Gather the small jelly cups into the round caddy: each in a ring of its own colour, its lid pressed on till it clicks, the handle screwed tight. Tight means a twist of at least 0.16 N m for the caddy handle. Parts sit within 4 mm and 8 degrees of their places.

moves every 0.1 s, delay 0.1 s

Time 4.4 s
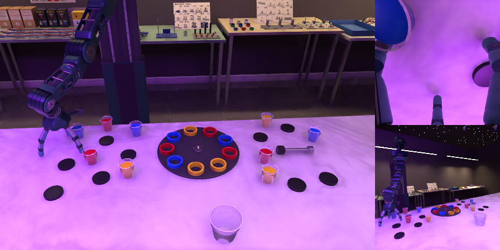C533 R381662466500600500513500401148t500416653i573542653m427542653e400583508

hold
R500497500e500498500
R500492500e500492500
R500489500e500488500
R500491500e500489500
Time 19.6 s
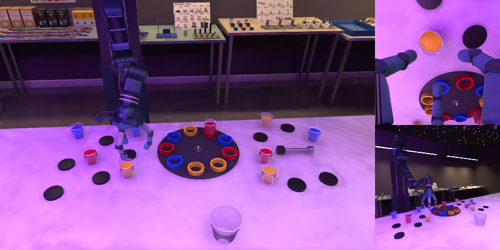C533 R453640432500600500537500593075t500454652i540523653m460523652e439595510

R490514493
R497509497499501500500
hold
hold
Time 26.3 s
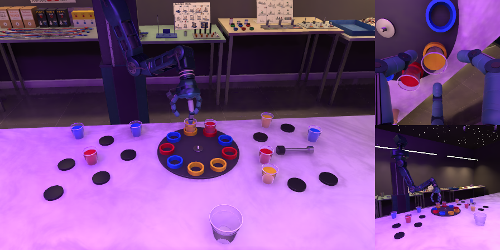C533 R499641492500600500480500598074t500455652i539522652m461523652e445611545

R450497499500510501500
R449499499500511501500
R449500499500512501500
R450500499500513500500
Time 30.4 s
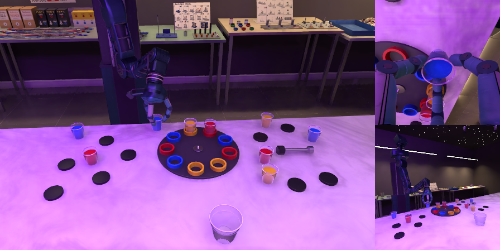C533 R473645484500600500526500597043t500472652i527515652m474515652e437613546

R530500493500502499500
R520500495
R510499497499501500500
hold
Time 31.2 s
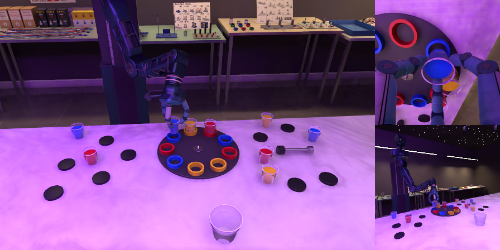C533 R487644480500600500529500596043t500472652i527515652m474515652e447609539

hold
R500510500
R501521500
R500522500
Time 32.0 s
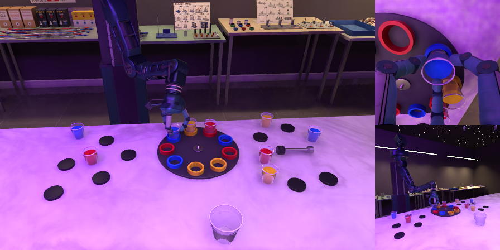C533 R488654480500600500529500596043t500472652i527515652m474515652e445609541

hold
R500501500t500508497i490493496m509494496
Rt500503499i497498499m503498499
Rt500499500i501500500m499500500
R500500500t500499500m499501500
R500499500t500498500i501501500m498501500
R500496500t500498500i502501500m498501500
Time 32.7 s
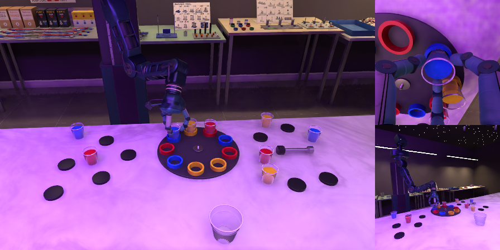C533 R488654480500600500529500596047t500470652i528516652m472516652e445610541

R500488500t500493500i505503500m495503500
R497479500t500488500i509505500m491505500
R486472500500502500500t500487500i510506500m490506500
R473470501500503500500
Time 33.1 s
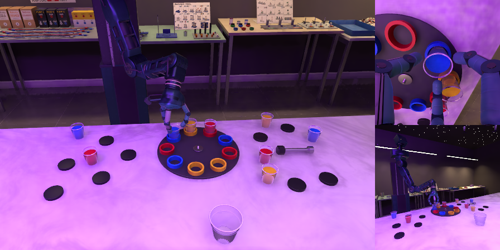C533 R485645480500600500530500595067t500458652i536521652m464521652e445609540

R460480503500505501500
R450491503500506501500
R446498504501508500500t500499500
R445500504501509500500
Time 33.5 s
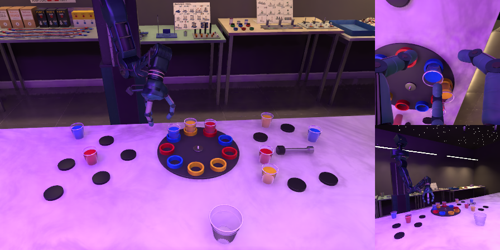C533 R468640481500600499537500593075t500454652i540523652m460523652e439612542

R445500504500510501500
R446500503500510501500
R447500503500511501500
R447500503500512501500
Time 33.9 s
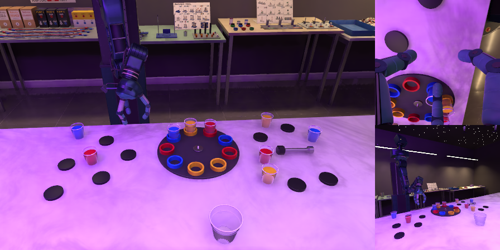C533 R442640483501600500553500585075t500454652i540523652m460523652e427615550

R446500504500513501500
R445501504500514501500
R446500503500514501500
R446500503500514501500
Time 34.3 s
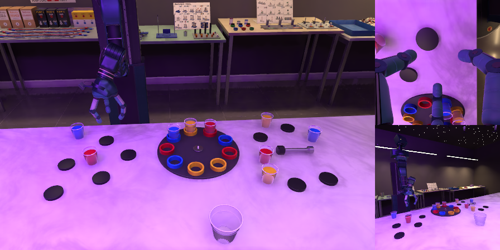C533 R418640485501600500569499573075t500454652i540523652m460523652e422616554

R446500503500514501500
R446501503500514501500
R451503502500513501500
R458507502500511501500
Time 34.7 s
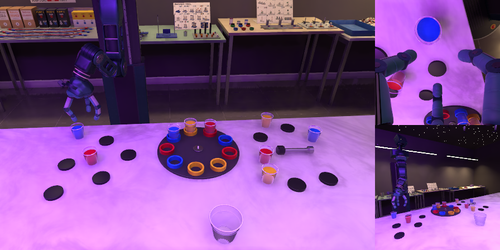C533 R398640486501600500581499559075t500454652i540523652m460523652e419616553

R472512501500507501500
R486514500
R496510500
hold
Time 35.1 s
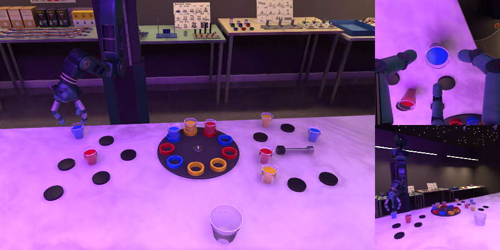C533 R388645487501600500585499552076t500454652i540523652m460523652e417616554

hold
hold
hold
hold
R500510500t500505500i496498500m504498500
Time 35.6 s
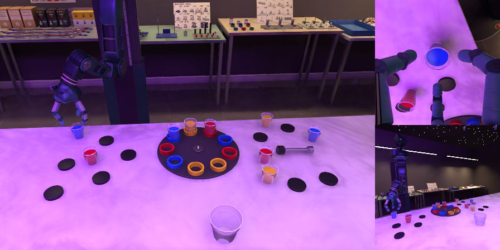C533 R388645487500600500585500552076t500454652i540523652m460523652e418616554

R500521500
R500524500t500505500i496498500m504498500
R500520500t500505500i496498500m504498500
R500512500t500505500i496498500m504498500
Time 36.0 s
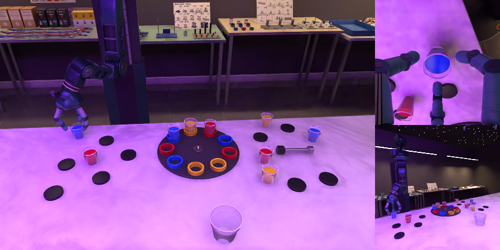C533 R388653487500600500585500552067t500459652i536521652m464521652e418616556

R500505499t500505500i496498500m504498500
R500502500t500505500i496498500m504498500
R500501500t500505500i496498500m504498500
R500500500t500505500i496498500m504498500
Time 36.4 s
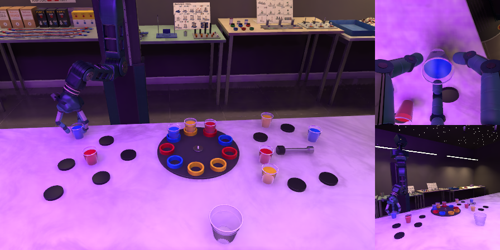C533 R388656487500600500585500552055t500466652i532518652m468518652e418616557

R500499500t500505500i496498500m504498500
Rt500505500i496498500m504498500
R500500500t500505500i496498500m504498500
Rt500501499i498499499m502499499
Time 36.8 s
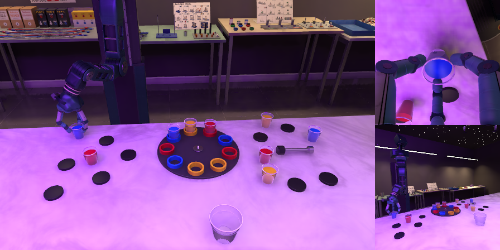C533 R388655487500600500585500552046t500471653i528516653m472516652e418616557

Rt500505498i493496498m507496498
Rt500510496i488493495m512493495
R500499500t500511496i486492495m514492495
R500492500
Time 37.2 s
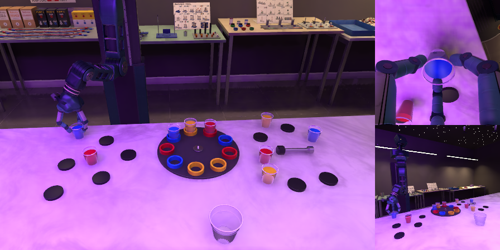C533 R388656487500600500585500552044t500472652i527515652m473515652e418616557

R502483499
R512476495500496500500
R523474489500491500500
R535482484500487500500
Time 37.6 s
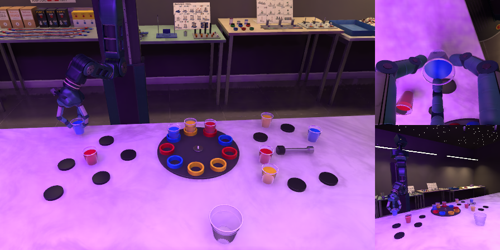C533 R393646484500600500582500557043t500472652i527515652m473515652e418616554

R545492480500484500500
R549498479500483500500
R549500478500483500500
R548500478500484499500
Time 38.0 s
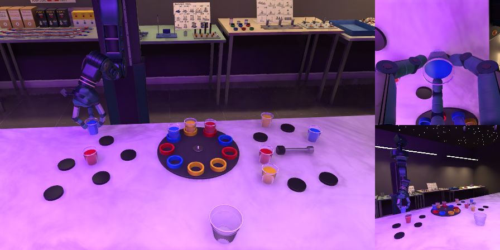C533 R413644475499600500565501576043t500472652i527515652m473515652e421615548

R548500478500485499500
R548500478500485499500
R549500478500486499500
R549500478500487499500
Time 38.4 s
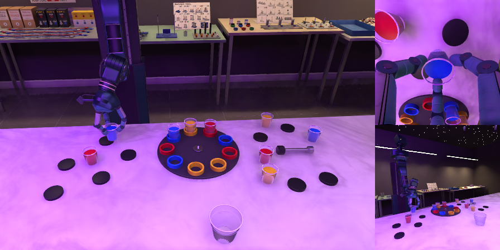C533 R431645467499600500549500587043t500472652i527515652m473515652e425614542

R548499479500488499500
R548499479499489499500
R548500478499489500500
R548500478500490500500
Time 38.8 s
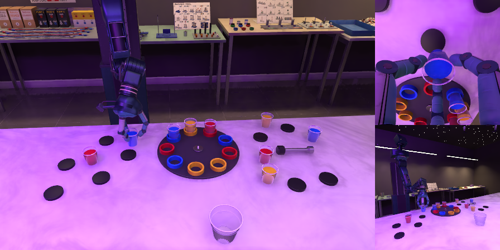C533 R452645458499600500533500594043t500472652i527515652m473515652e433610533

R549499478500491499500
R549499479499491499500
R547499479499492499500
R543499481500493499500
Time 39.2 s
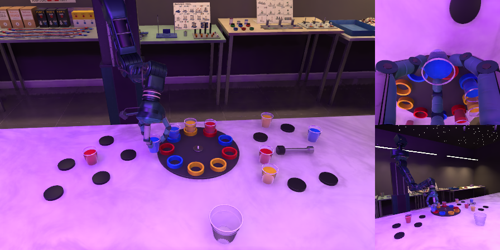C533 R473645449499600500519500598043t500472652i527515652m473515652e443602523

R539499483500494499500
R529500487499496500500
R520500491499498500500
R510499495499499499500
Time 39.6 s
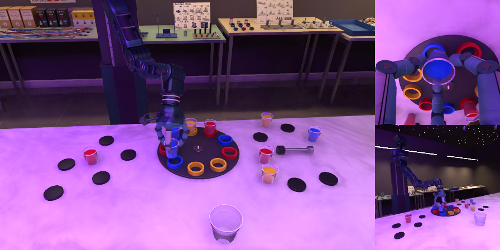C533 R488645442499600500512500599043t500472652i527515652m473515652e453593514

hold
hold
hold
hold
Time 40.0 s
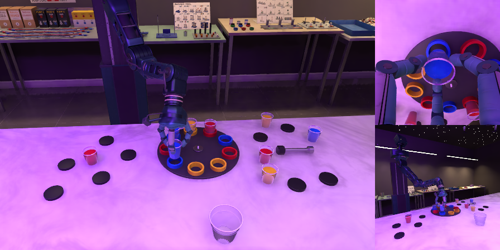C533 R490644441500600500511500599043t500472652i527515652m473515652e455591513

hold
R500511500
R501521501
R500522502
R500517501
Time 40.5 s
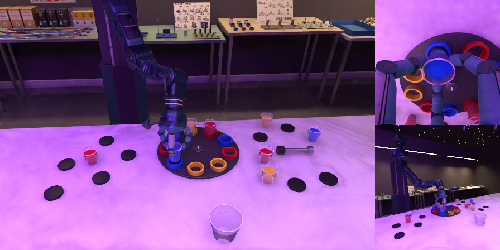C533 R490650441500600500511500599043t500472652i527515652m473515652e455591513

R500510500
hold
hold
R500501500t500507498i490494497m509494497
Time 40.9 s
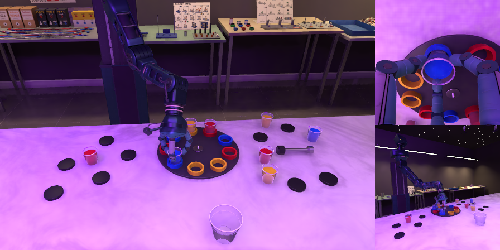C533 R490654441500600500511500599043t500472652i527515652m474515652e455591513

R500502500t500502499i497498499m503498499
R500501500t500499500i501500500m499500500
Rt500499500m499501500
R500500500t500498500i501501500m499501500
R500497500t500498500i502501500m498501500
